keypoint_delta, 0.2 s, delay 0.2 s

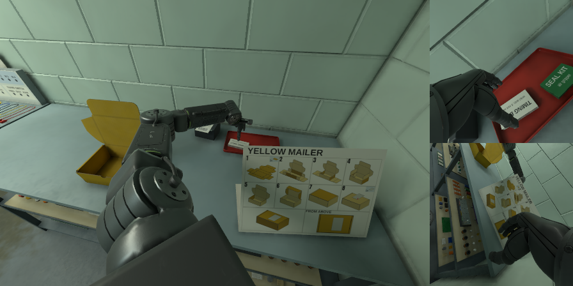R 388 407 -52, 11 97 22, -45 -15 88, 43, tips 12 12 104, 18 67 105, 3 67 105, -11 68 102, -23 70 92. L 132 506 643, 12 99 -5, -36 0 -93, 75, tips 12 5 104, 18 -83 105, 3 -83 105, -11 -83 102, -23 -82 89. Base. Head 59 41. Camera 1394, 0 66 75, 100 0 0

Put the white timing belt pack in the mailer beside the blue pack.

R500500500502501496498499504t501500500i500500500m500500500r500500500 L500525500502501504499501495i500501500m500500500r500500500l500499500 B500500500
